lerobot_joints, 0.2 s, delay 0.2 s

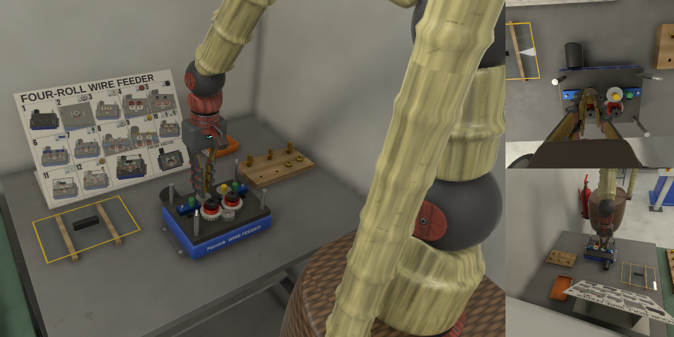R joints -16 14 38 95 0 32 8, 530 141 126, 0 0 -100, 12 -99 0, 14. Torso joints 281. Base. Camera -198 441 726, 71 -42 -57, -46 -88 8
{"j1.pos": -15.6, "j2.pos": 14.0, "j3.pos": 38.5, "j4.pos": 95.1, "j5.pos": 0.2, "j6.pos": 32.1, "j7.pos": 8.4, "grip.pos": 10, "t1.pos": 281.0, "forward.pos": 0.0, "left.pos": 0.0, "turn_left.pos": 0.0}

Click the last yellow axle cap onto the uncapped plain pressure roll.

{"j1.pos": -15.7, "j2.pos": 14.6, "j3.pos": 38.7, "j4.pos": 94.8, "j5.pos": 0.2, "j6.pos": 31.6, "j7.pos": 8.5, "grip.pos": 6, "t1.pos": 281.0, "forward.pos": 0.2, "left.pos": -0.1, "turn_left.pos": 0.0}
